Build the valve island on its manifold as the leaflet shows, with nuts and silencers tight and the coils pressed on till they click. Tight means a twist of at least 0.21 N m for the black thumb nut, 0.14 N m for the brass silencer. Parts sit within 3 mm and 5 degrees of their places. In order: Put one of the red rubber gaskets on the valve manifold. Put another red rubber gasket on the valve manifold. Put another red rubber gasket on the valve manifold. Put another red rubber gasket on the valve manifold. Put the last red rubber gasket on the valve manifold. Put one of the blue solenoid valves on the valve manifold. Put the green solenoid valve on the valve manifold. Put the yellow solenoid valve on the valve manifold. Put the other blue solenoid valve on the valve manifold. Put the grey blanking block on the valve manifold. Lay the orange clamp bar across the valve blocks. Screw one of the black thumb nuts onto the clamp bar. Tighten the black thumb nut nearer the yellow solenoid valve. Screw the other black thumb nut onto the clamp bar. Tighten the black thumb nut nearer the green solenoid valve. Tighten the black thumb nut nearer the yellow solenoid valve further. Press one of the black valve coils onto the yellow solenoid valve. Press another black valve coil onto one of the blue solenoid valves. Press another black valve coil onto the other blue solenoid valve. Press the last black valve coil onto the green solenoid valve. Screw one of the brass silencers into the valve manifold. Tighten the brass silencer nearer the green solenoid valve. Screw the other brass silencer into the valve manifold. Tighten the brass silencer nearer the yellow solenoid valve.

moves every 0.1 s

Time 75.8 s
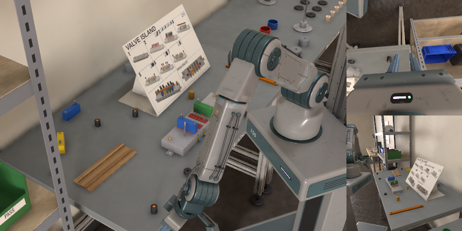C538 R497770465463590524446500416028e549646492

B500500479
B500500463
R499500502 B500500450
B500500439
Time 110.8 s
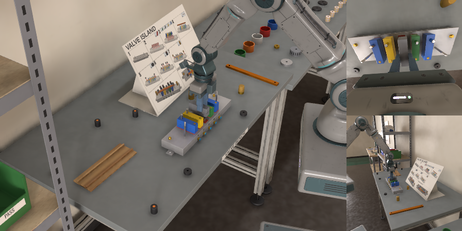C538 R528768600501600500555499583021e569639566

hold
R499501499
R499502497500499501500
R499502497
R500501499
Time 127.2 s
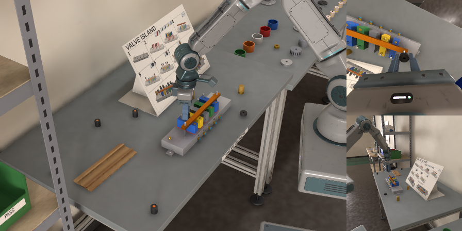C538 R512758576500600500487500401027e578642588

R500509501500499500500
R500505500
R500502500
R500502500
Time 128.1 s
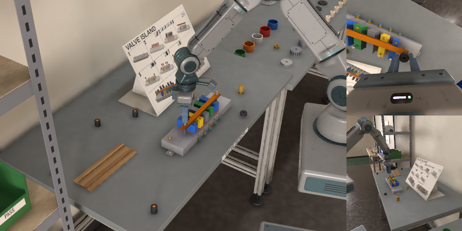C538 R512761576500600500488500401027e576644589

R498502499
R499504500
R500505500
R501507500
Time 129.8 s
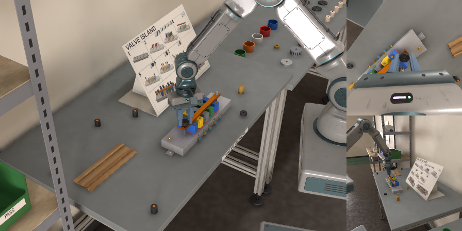C538 R511766576500600500403500475027e570642576

R499501499500559500500
R499501499500558500500
R499501499500558500500
R499501499500558500500
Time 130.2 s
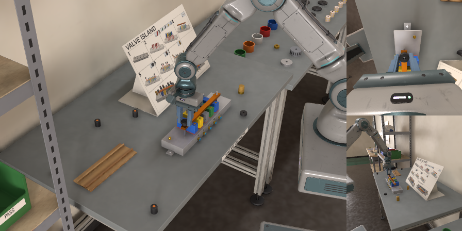C538 R512766576500600500418500557027e568640567

R499501499500559500500
R499500499500559500500
R499500499500558500500
R499500499500558500500
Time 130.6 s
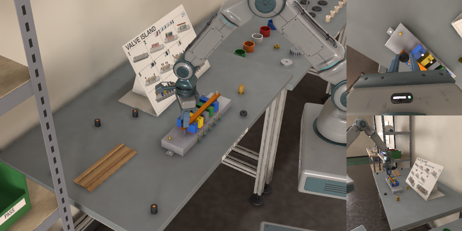C538 R512767576500600500490500600027e565640558

R499500499500558500500
R499500499500558500500
R499500499500559500500
R499500499500559500500
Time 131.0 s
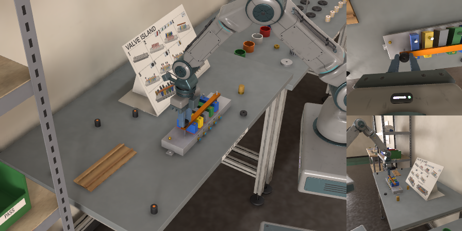C538 R512767576500600500569500572027e563641550

R499500499500558500500
R499500499500558500500e494507475
R499499499500558500500
R499499499500558500500
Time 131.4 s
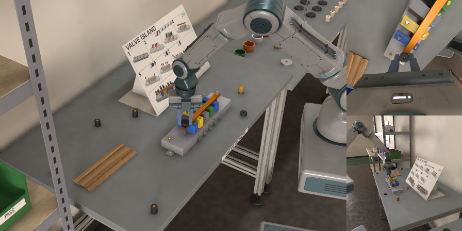C538 R512767576500600500600500494027e560644540

R499499499500558500500
R499499499500558500500
R499499499500558501500
R499499499500558501500
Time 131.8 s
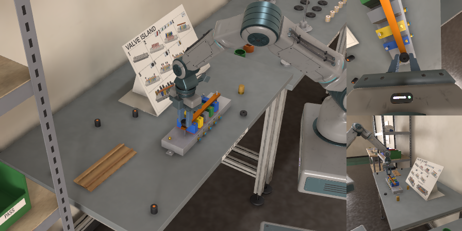C538 R512767576500600500569500427027e558648531

R499499499500558500500
R499499498500558500500e494515477
R499499498500558501500
R499499498500558500500
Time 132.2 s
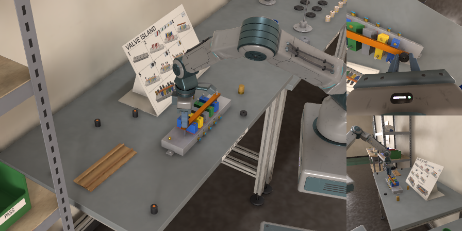C538 R512767576500600500490500401027e556654522

R499499498500554500500
R499498498500534500500
R499498498500513500500
hold
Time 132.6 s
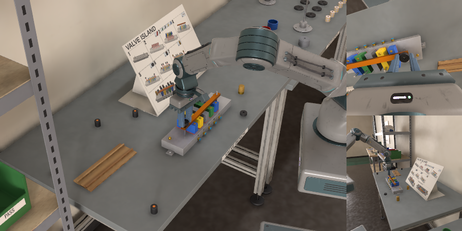C538 R512767576500600500433500426027e555658518

hold
R499497499
R499496498
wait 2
R499496498500499500510
R499496498500499500508
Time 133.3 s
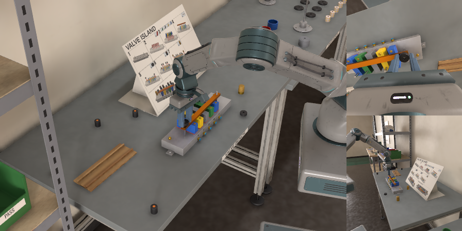C538 R511766576500600500433500426037e555658518

hold
hold
R500501501500487500500
R500502501500464500500e501493511
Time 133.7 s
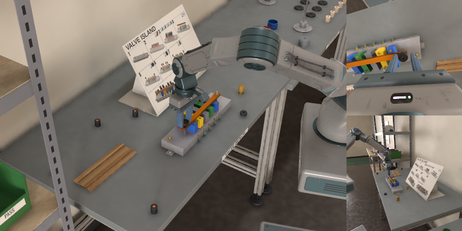C538 R511766576500600500439501421035e555657518

R501502502500447500500
R501501502500442500500
R500500500500441500500
R500500500500441500500
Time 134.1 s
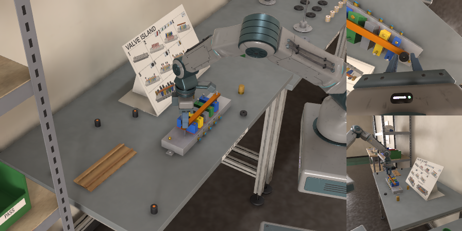C538 R511766576500600500516500401035e557651526

R500500500500441500500e505489519
R500500499500441500500
R500500499500441500500
R500499500500442500500
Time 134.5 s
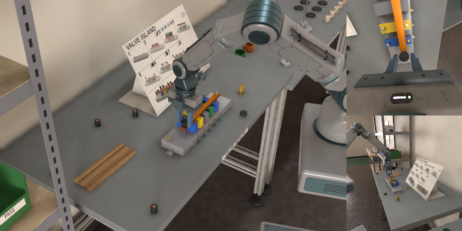C538 R511767576500600500586500449035e559646534

R500499501500442499500
R500500500500441499500
R500500500500441500500
R501500501500442500500
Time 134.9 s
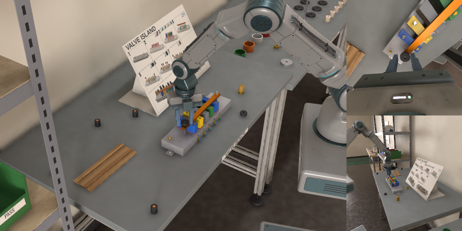C538 R511767576500600500594500533035e561643544

R501500500500442500500
R500500500500442500500
R500500500500441500500
R500500500500441500500
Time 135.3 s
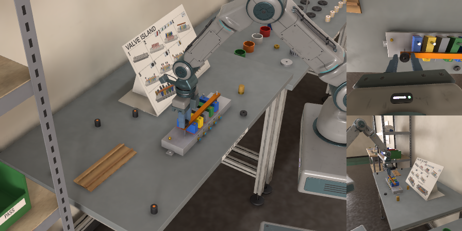C538 R511767576500600500535500594035e564641553

R500500500500442499500
R500500500500442499500e504500518
R500500500500441500500
R500500500500441500500
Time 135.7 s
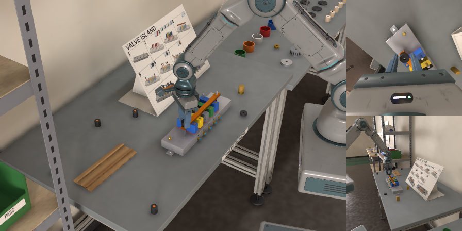C538 R511767576500600500451500587035e566640562

R501500500500442500500
R500500500500442500500
R500500500500442500500
R500500500500442500500
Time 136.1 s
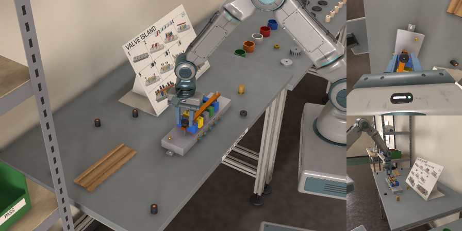C538 R511767576500600500402500519035e569641571

R500501500500441500500
R501501500500441500500
R501500501500442500500
R500500501500442500500e505506519
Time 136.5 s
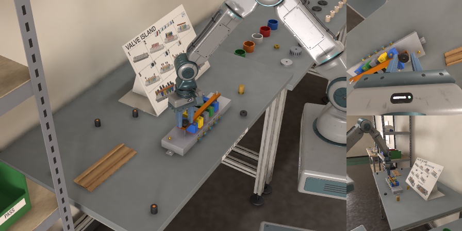C538 R511767576500600500422500437035e571643581

R500500500500454500465
R500500499500477500500
hold
hold
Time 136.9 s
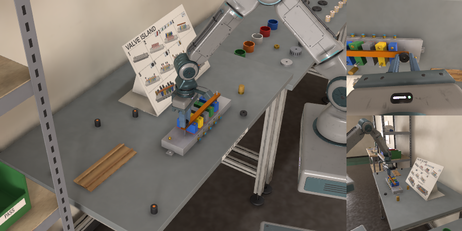C538 R511767576500600500455500411026e572645585

R500500499500513500500
R500500499500536500500
R500500499500553500500
R500500499500558500500
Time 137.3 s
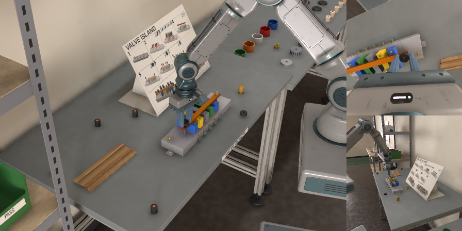C538 R511767576500600500428500431026e571643580

R500499499500558500500
R499499499500558500500
R499499499500558500500
R499499499500558500500
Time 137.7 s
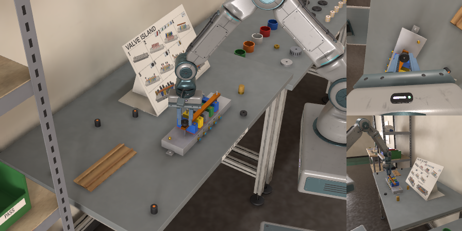C538 R512767576500600500402500520026e569641571

R499499499500558500500
R499499499500558501500
R499499499500558501500
R499499499500558500500
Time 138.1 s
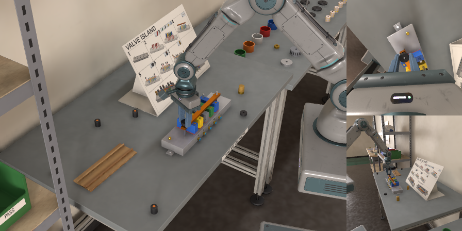C538 R512767576500600500451500587026e566640563

R499499499500559500500
R499498499500558501500
R499498499500558500500e494501474
R499498499500558500500
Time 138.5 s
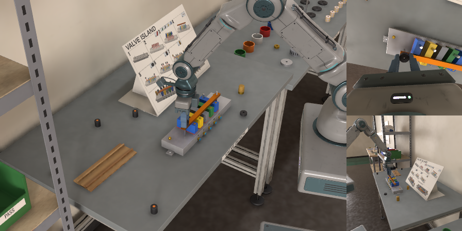C538 R512767576500600500535500594026e564641553

R499498499500558500500
R499498499500558500500
R499498499500558500500
R499498499500558500500
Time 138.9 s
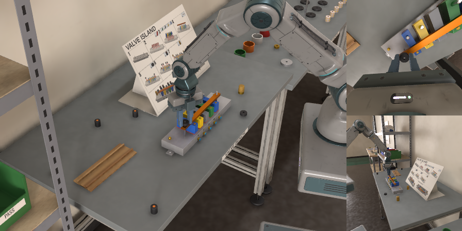C538 R512767576500600500594500535026e561643544

R499498499500558500500
R499498499500558500500
R499498499500558500500
R499497499500558500500
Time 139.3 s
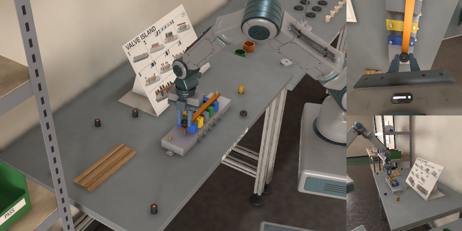C538 R512767576500600500587500451026e559646535

R499497499500558500500
R499497499500558500500
R499497499500557500500e495514476
R499497499500557500500
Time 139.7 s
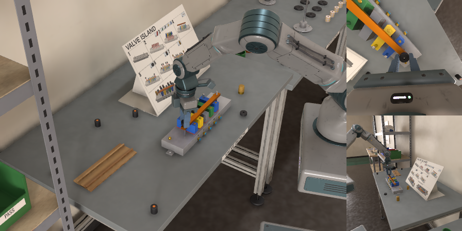C538 R512767576500600500520500402026e557651526

R499497499500545500500
R499497498500523500500
hold
hold
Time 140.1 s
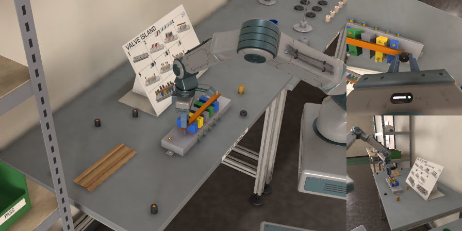C538 R512767576500600500479500402026e555655522

R499497499500499500510
R499497499500499500509
hold
hold
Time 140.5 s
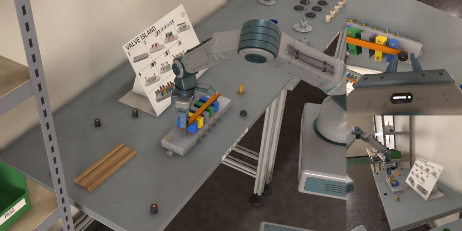C538 R511766576500600500479500402035e556654522

R501500501500496500500
R501500501500477500500
R501500501500456500500
R500500501500445500500
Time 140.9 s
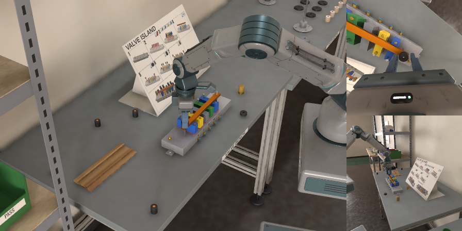C538 R511766576500600500512500401035e557652525

R500500500500443500500
R500500500500443500500
R500500500500443500500
R500499500500443500500
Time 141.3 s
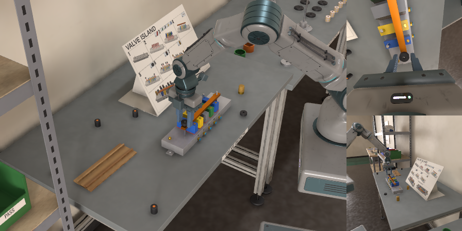C538 R511767576500600500583500444035e559647534

R500500500500443500500
R500500500500443500500
R500500500500443500500e504494517
R500499500500443500500
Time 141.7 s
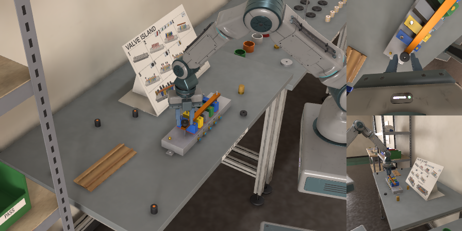C538 R511767576500600500597500525035e561643543

R500500500500443500500
R500500501500444500500
R500500500500444500500
R500500499500443500500
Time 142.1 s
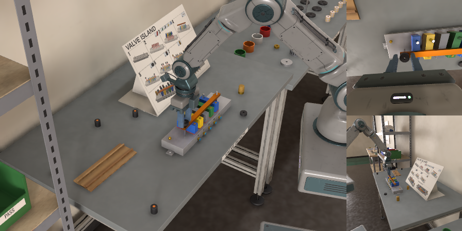C538 R511767576500600500546500589035e563641552

R500500500500443500500
R500500501500444500500
R500500500500444500500
R501500500500443500500
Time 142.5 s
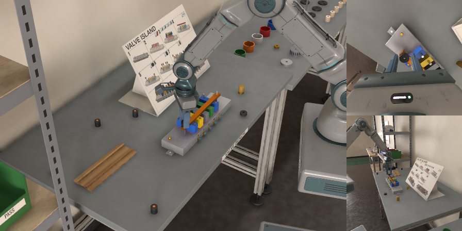C538 R511767576500600500464500593035e566640561

R501500500500443500500
R500500500500443500500
R500500500500444500500
R500500500500444500500
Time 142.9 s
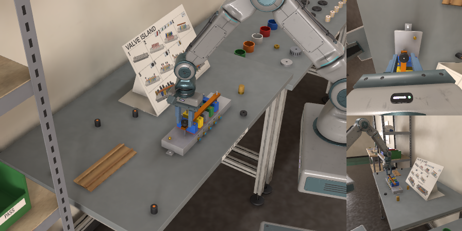C538 R511767576500600500406500535035e568641570

R501500500500443500500
R501500500500443500500
R501501500500447500465
R500500500500467500500
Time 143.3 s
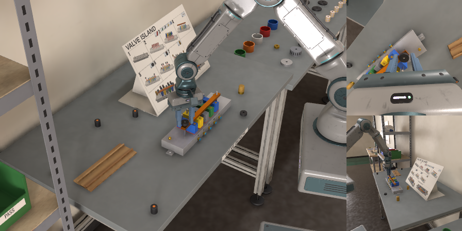C538 R512767576500600500411500454027e571643579

R499500500500488500500
hold
R499500500500505500500
R499500500500524500500
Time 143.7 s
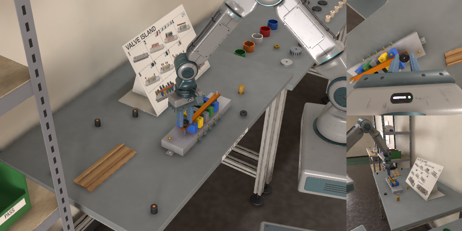C538 R512767576500600500415500447027e571643580

R499500500500545500500e495495480
R499500500500556500500
R499500500500557500500
R499500500500557500500
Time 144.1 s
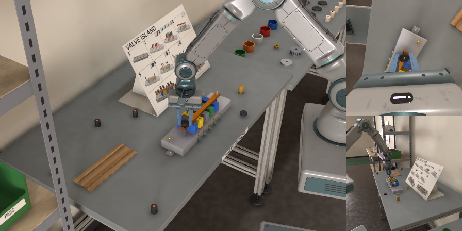C538 R511767576500600500402501518027e569641571

R499499500501557500500
R499499500501557500500
R499499500500557500500
R500499500500557501500
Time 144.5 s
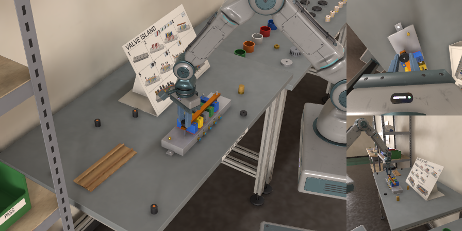C538 R511767576501600500448501586027e566641563

R500499500500557500500
R500499499500557500500
R500499499500557500500
R500499499500556500500
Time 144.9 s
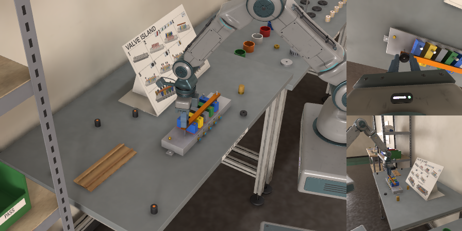C538 R511767576500600500530500595027e564641554

R500499499500556500500
R500499499500557500500e494505474
R500498499500557500500
R499498498500557500500
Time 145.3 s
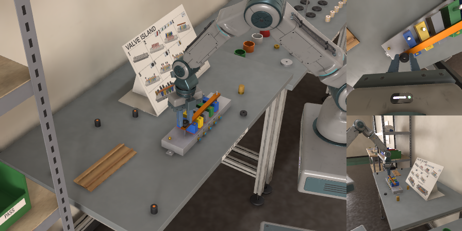C538 R512767576500600500591500541027e561643545

R499498498500557500500
R499498498500557500500
R499498498500556500500
R499498498500556500500
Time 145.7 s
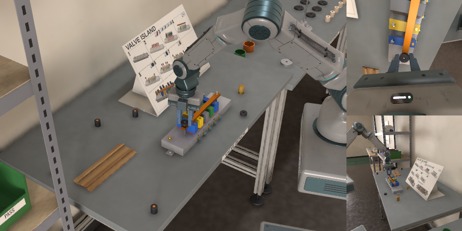C538 R512767576500600500591500459027e559646535

R498498498499557500500
R498498498499557500500
R498498498500557500500
R498498498500557500500
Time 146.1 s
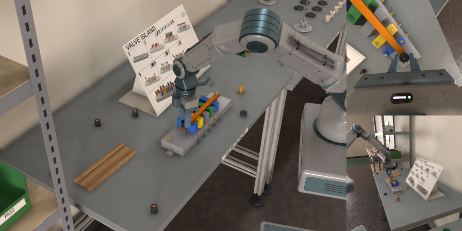C538 R512767576501600500529500404027e557651527

R498498498500553501500
R498497498500533501500
R498497499500512501500
hold
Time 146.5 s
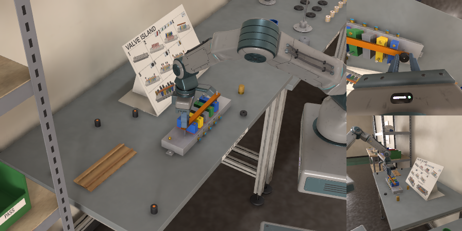C538 R512767576501600500479500402027e556654522

hold
R498497499500499501510
R498497499500499501508
R500499499
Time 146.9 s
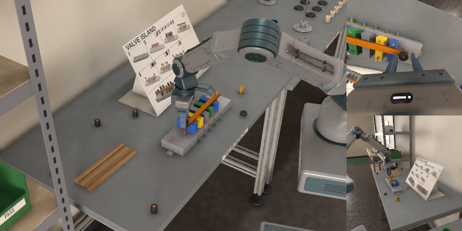C538 R511766576500600500479500402035e556654522

hold
R501501501500488500500e499500502
R501500501500466499500
R500500501500451499500
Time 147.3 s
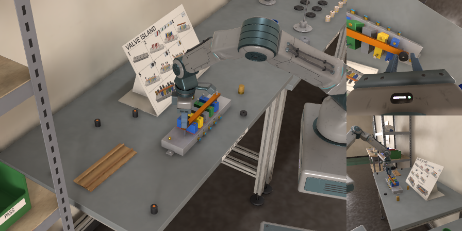C538 R511766576500600500502500400035e556653524

R500500501500446500500
R500500501500446501500
R500500500500446500500
R500500500500445500500
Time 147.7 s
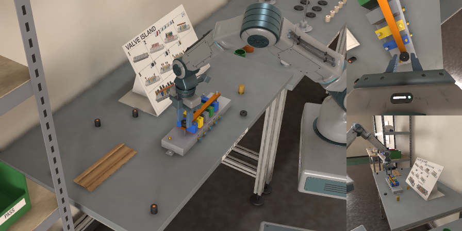C538 R511767576500600500573500432035e558648532

R500500499500445500500
R501500500500446500500
R500499500500446500500
R500499501500446500500
